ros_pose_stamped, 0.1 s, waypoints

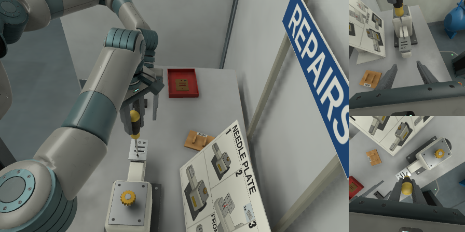R 510 109 263, 1 0 -100, -50 -87 -1, 29. L 476 257 130, 17 -65 -74, -97 -24 -1, 70. Base. Camera 724 -343 870, -15 64 -75, 96 27 4
right_pose: {position: {x: 0.5098, y: 0.1086, z: 0.2635}, orientation: {x: -0.966, y: 0.258, z: -0.004, w: 0.003}}
right_gripper: {position: 0.0288}
left_pose: {position: {x: 0.4756, y: 0.2569, z: 0.1302}, orientation: {x: 0.735, y: -0.575, z: 0.285, w: 0.218}}
left_gripper: {position: 0.0696}
base: {forward: 0.0000, left: 0.0000, turn_left: 0.000}

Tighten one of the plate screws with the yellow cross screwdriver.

right_pose: {position: {x: 0.5110, y: 0.1095, z: 0.2606}, orientation: {x: -0.967, y: 0.256, z: -0.002, w: -0.001}}
right_gripper: {position: 0.0000}
left_pose: {position: {x: 0.4768, y: 0.2572, z: 0.1302}, orientation: {x: 0.735, y: -0.575, z: 0.285, w: 0.219}}
base: {forward: 0.0005, left: -0.0002, turn_left: 0.000}
